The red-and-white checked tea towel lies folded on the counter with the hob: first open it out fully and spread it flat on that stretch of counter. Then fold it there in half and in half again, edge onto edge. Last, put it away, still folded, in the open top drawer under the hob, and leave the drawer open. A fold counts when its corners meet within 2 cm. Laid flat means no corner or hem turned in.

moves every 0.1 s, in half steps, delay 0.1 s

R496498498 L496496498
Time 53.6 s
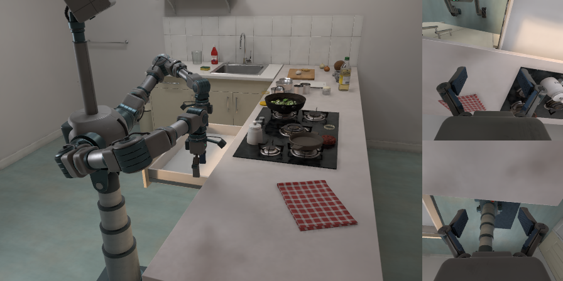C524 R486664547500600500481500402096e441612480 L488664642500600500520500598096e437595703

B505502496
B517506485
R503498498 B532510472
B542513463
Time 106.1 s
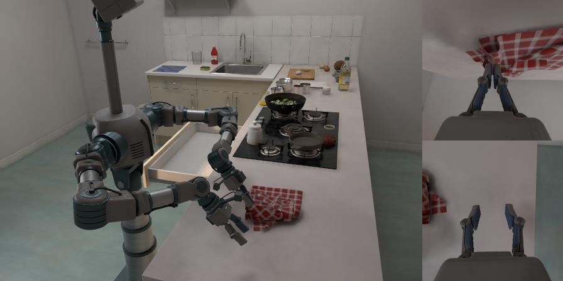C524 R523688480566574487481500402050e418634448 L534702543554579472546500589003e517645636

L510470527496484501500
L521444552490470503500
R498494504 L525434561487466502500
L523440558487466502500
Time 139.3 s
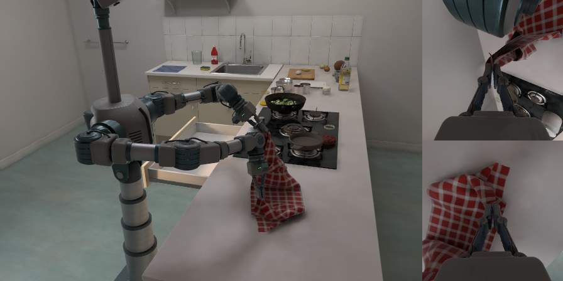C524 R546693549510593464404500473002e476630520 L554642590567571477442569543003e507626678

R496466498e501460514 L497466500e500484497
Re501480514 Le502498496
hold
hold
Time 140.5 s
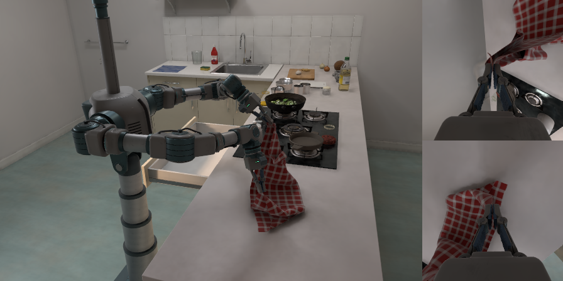C524 R544679533525592470407514465002e468616493 L561634591568569475435573523003e507625677

R488440407510486480500 L539474506472476503500
R494438410510486480500 L540472508472476503500
R498436412507486480500 L542470506472476503500
R502432414505490479500 L541470502471476501500
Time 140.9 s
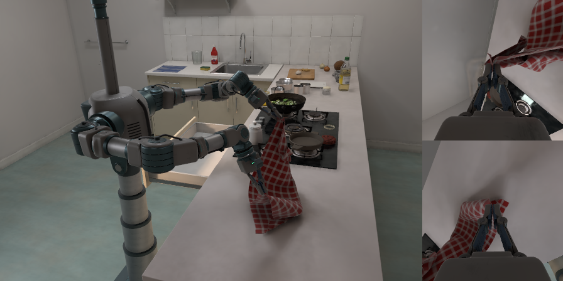C524 R543665511544588481417532455002e454611472 L572628592571565474431572492003e508625675

R504430418500496480500 L537472500471476501500
R509430421497502480500 L534472500470478503500
R513426426496504481500 L534470500470478503500
R514424428496504481500 L536468498470478503500
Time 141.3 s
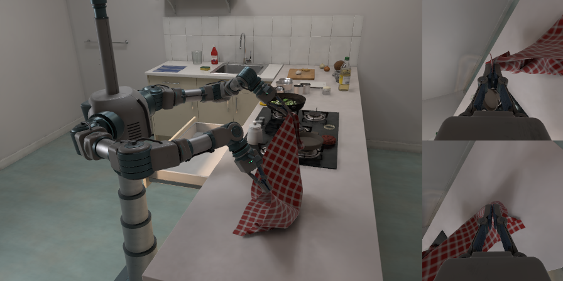C524 R544652496556581481422543454002e444607464 L579624592574562473432566468003e510626671

R517422428495504479500 L538466497470478503500
R519420429496504478500 L536466496470478503500
R518420430497502480500 L535468497471478501500
R519424431496502481500 L536468496470478500500
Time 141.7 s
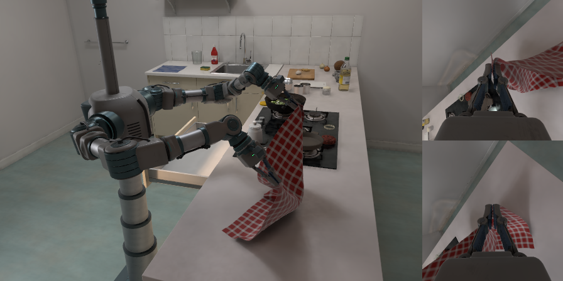C524 R549636481566571478428553455002e438604460 L588618591576558472438554443003e512625666

R520428433496504481500 L536470496468478501500
R523430436495504479500 L538470494470480503500
R527432438496504478500 L541468492468480501500
R532434439497504480500 L547464490467480499500
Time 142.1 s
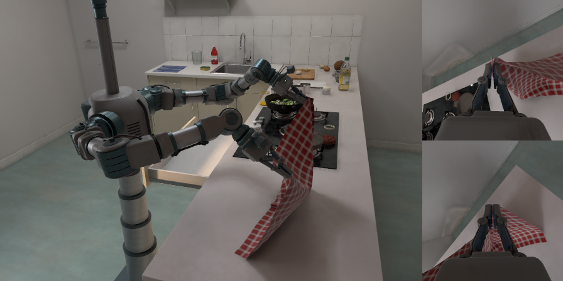C524 R554621466575560474435561454002e436602459 L597612590579554472447538424003e514625659

R537438438499504481500 L555462487467482499500
R540442443500504480500 L558464485466484498500
R543446446500504480500 L557468483466484498500
R544450448500504480500 L556468481468482496500
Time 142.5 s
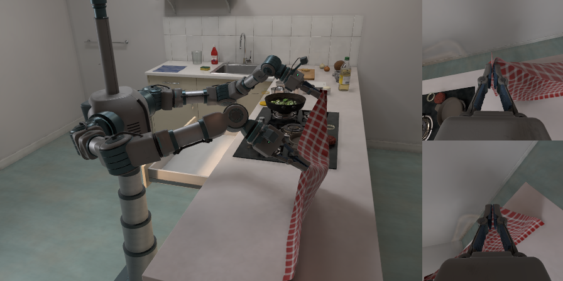C524 R564607451583548471444570456002e441601462 L611604586583546470460513409003e516621648

R539454452499504481500 L550468483469484495500
R523470471 L530478490480490497500
hold
L495494504498498497500
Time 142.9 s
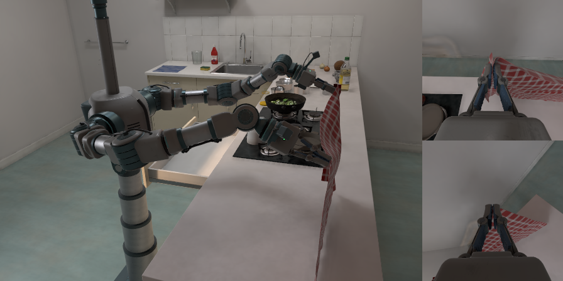C524 R571601444586542470449574457002e446600467 L619601583586541470467500406003e516618641

R494496505500502497500
R495496504
R497498502499500498500
hold
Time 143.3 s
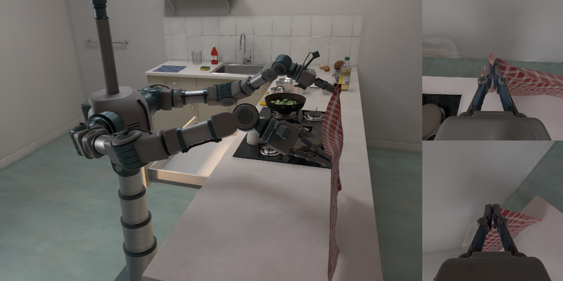C524 R570601444586541469449575458002e445601466 L619600583587540470467500405003e516619641

hold
hold
hold
R496496505 L495496504
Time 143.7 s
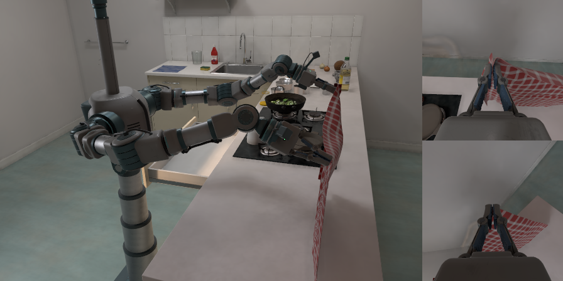C524 R570601444586540469450575457002e445601466 L619601583587540470467500405003e516619641

R496494508 L494496505
hold
hold
hold
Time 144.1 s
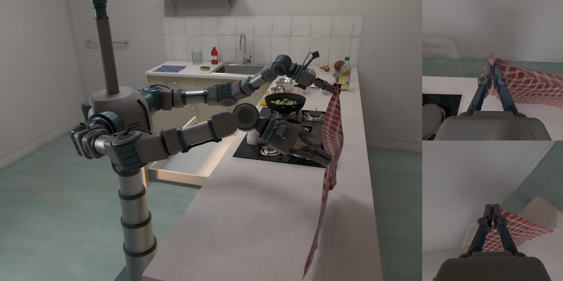C524 R570601445586540469450575457002e445601466 L619601583587540470467500405003e516619642

hold
hold
hold
L497496502
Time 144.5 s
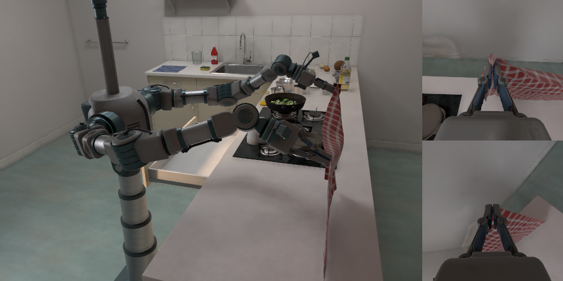C524 R570601445586540469450575457002e445601466 L619601583587540470467500405003e516619642

hold
hold
hold
hold
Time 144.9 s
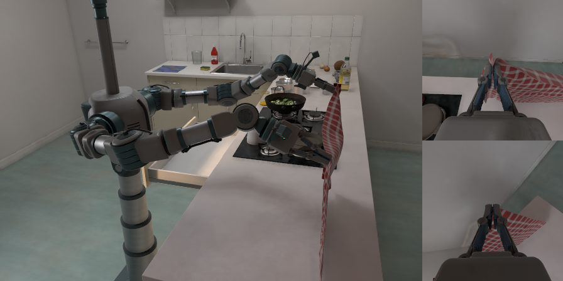C524 R570601445586540469450575457002e445601466 L619600583587540470467500405003e516619642

hold
hold
hold
hold
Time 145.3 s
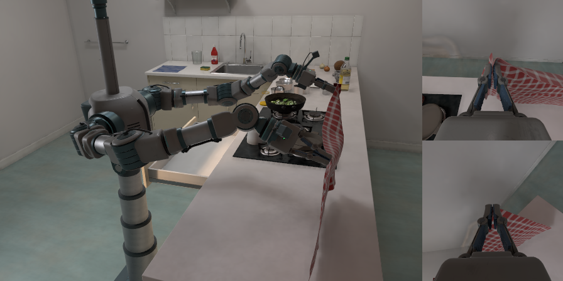C524 R570601445586540469450575457002e445601466 L619600583587540470467500405003e516619642

hold
hold
hold
hold
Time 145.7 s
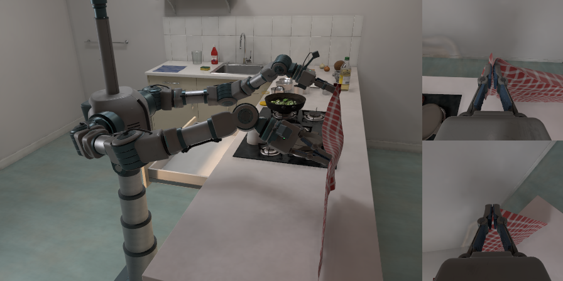C524 R570601445586540469450575457002e445601466 L619600583587540470467500405003e516619642

hold
hold
hold
hold
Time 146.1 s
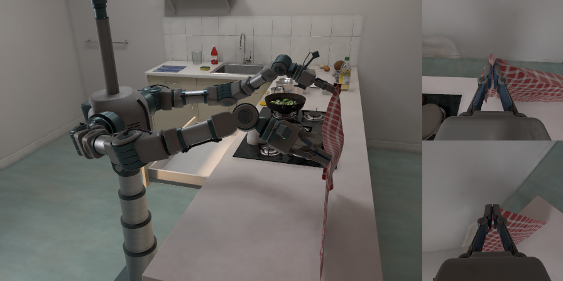C524 R570601445586540469450575457002e445601466 L619600583587540470467500405003e516619642

hold
hold
hold
hold
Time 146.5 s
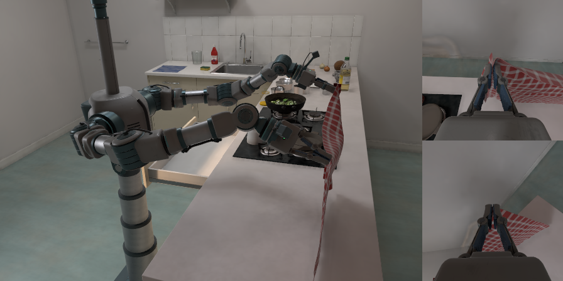C524 R570601445586540469450575457002e445601466 L619600583587540470467500405003e516619642

hold
hold
hold
hold
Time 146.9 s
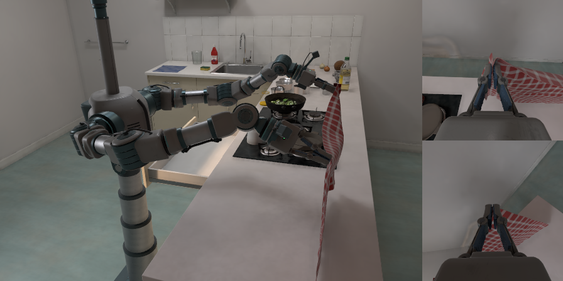C524 R570601445586540469450575457002e445601466 L619600583587540470467500405003e516619642

hold
hold
hold
hold
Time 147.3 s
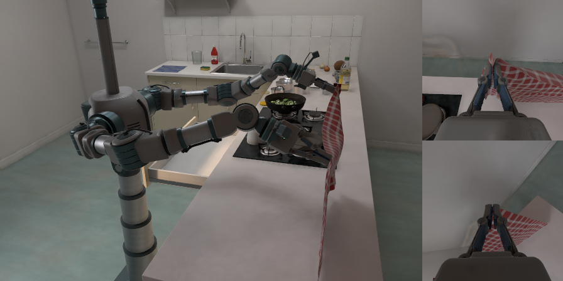C524 R570601445586540469450575457002e445601466 L619600583587540470467500405003e516619642

hold
hold
hold
hold
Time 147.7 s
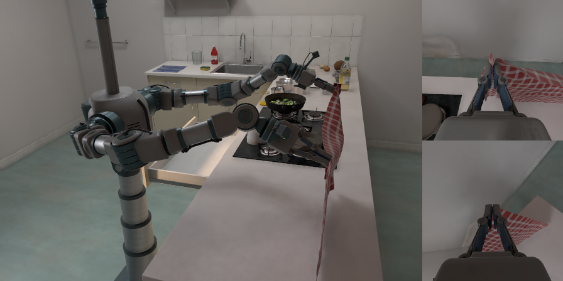C524 R570601445586540469450575457002e445601466 L619600583587540470467500405003e516619642

R482530499503500508500 L485530506501500504500
R464562494506500515500e481512481 L471562511503500508500
R444570501506500518500e462514468 L451572518502504506500
R429560518505500516500e452518461 L432564523501506504500
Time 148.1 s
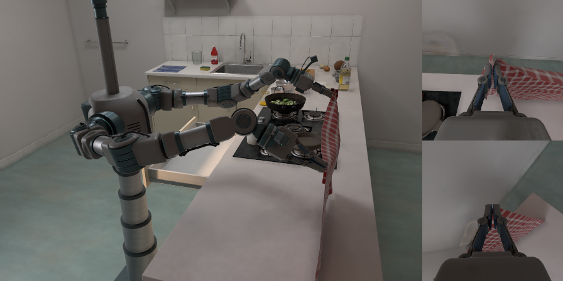C524 R566610444583547470444572459002e439602461 L615609585585543470467500406003e515627649

R419560528506500515500e446522460 L421564528501506504500
R418558530505498514500 L420560529501506504500
R421562528505498514500 L423564530502506506500
R423564527506500515500 L426566527502508506500
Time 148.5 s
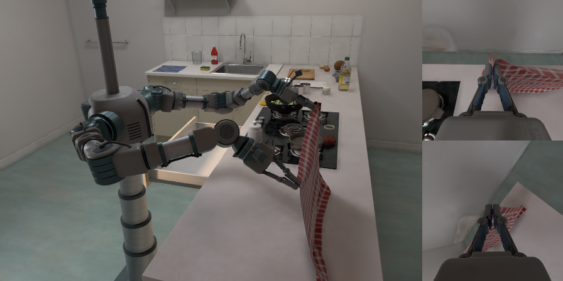C524 R547625450578557473437567461002e426607452 L597625591582546467463500407003e510639665

R425566526506500515500 L426568524502508506500
R426566527505500514500 L426568524502508506500
R426568527504500512500 L427568526502508506500
R425566526504500512500 L427568526502508506500
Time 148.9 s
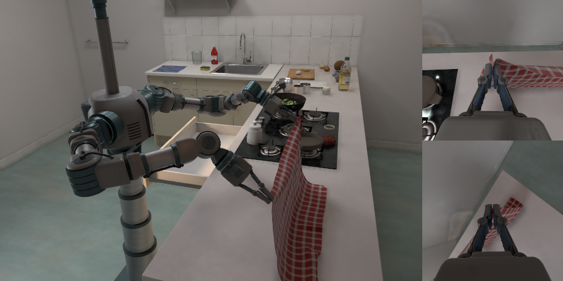C524 R533638455572564475431563464002e415612448 L583638596579549464458500409003e501647679

R425568526505500514500 L427570526502508506500
R426568527505500514500 L426570524501506504500
R426568527504500512500e461514491 L426570524504506505500
R425568526504500512500e460510492 L429570525504508505500
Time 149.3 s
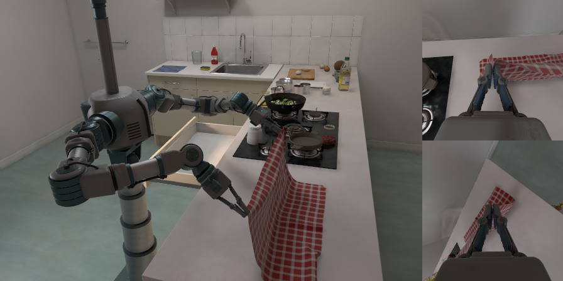C524 R518653461567571476426558466002e404616445 L568654601576551460454500411003e490650692

R426568524504498512500 L429570525501508504500
R426570524504500512500 L426570524501506504500
R426568524504500512500 L426568524502506503500
R427568526504500512500 L429570525502506503500
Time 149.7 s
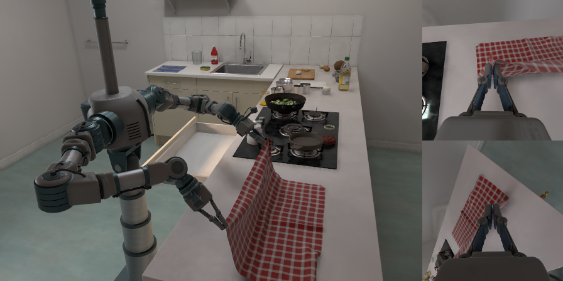C524 R500670467560577479421552467002e395619444 L551671608572554457449500414003e479649703

R429568525503500510500 L431570524502506503500e457480536
R431568524503500510500 L431568524504506505500e464478532
R441556521504500509500 L441558518e469492523
R451544518503500508500 L452548513501504504500e458530511
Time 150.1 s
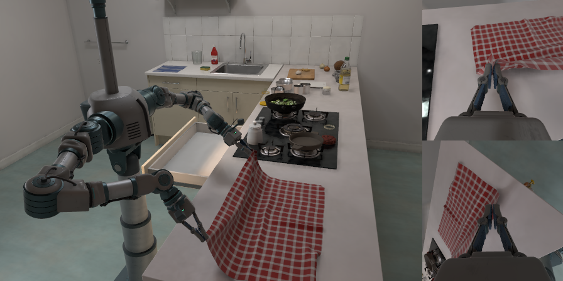C524 R486685472554582481418547468002e388623444 L537685612570557456446500416003e470646711

R458538514502500506500 L459538512e438564503
R452546516503500508500 L453546517501504502500e413584500
R443554520503500510500 L442558523502504503500e391588493
R437556522504500512500 L439562525502504503500e383580486
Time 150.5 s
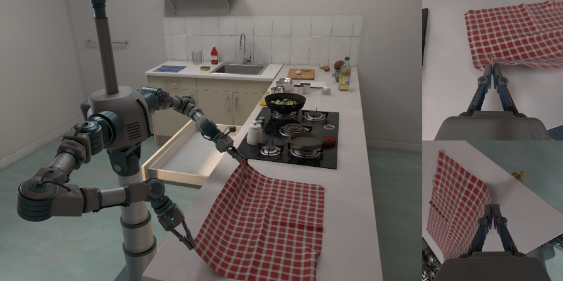C524 R476695475550585482415543469002e383625444 L527696616566558453443499418003e453661711

R443552520504500509500 L444554521e389568480
R450548517503500508500 L449548518e398554476
R455544516502500509500 L453546517503500500500e407540474
R455542516502500509500 L455544516e415528476
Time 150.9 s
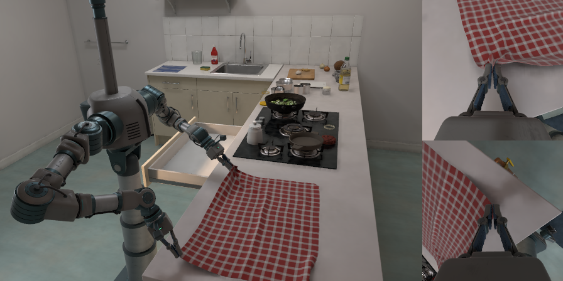C524 R466705479545588484413539470002e381627445 L517706620565559453442499419003e430672707

R455542516503500508500 L455544513500502500500e422518478
R462532513502500506540 L462536513500502500540e440512482
R479512508501500504540 L480516507501500502540e466510488
R494500502501500502540 L495500504501500502540e486510488
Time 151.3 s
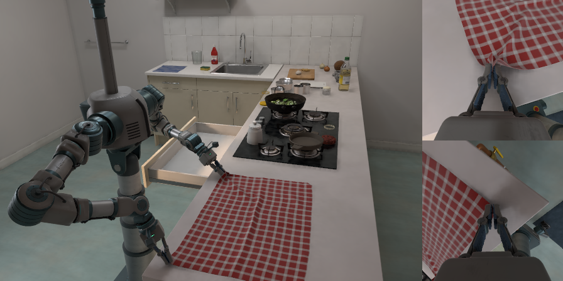C524 R457713482540590486411535471011e379628445 L508715622565560453441500419011e417675704

R500496500501500502540 L501494502500500500540e492508489
R497498500500500500523 L500494500500500500523e491508492
R497496500 Le490510490
R497496500500500500500
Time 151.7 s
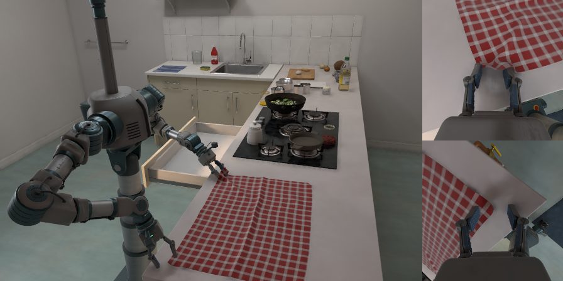C524 R457713482540590486411535471059e379628445 L509714622564560453441500419046e415677702

L498496501
hold
hold
hold
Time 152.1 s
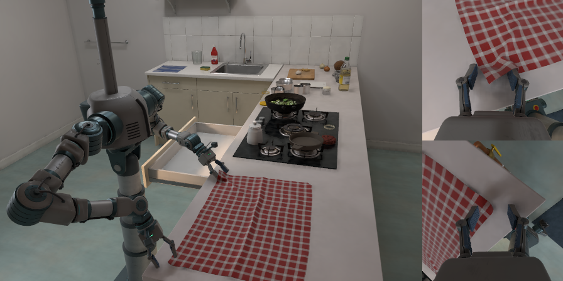C524 R457712482540591486411535471060e379628445 L509714622564560453441500419060e414677701

hold
hold
hold
L500498500
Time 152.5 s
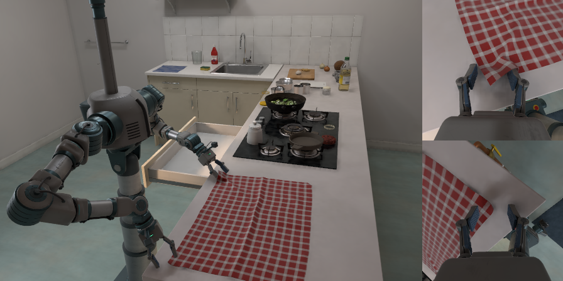C524 R457712482540591486411535471060e379628445 L509714622564560453441500419060e415677701

L502498499
hold
hold
hold
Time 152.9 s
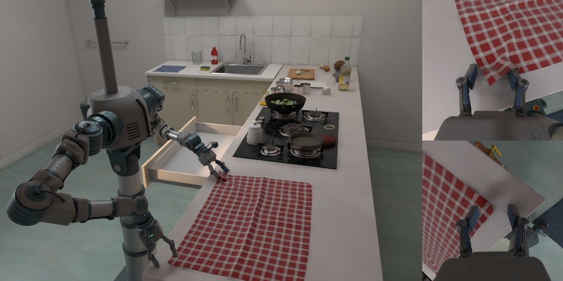C524 R457712482540591486411535471060e379628445 L509714622564560453441500419060e415677701

R494474495501500504491 L492492543505510506500e507454540
R490452490503500510500 L489480580512520513504e531396586
R505444494505504511500 L498464571519522513500e562384588
R526450498506508508518 L512454541525520511509
